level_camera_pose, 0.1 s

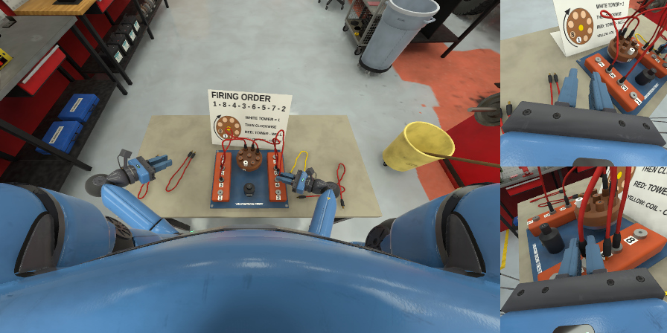R 141 728 318, -88 26 40, 42 0 91, 14. L -349 609 338, 61 44 66, 73 0 -68, 23. Base. Head 0 63. Camera 832, 0 89 45, 100 0 0
R535682330412526540542500591014 L413652335561544566573500432023 B500500500 E500500

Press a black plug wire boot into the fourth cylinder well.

R535682330412526540542500591000 L413652334561544566573500432023
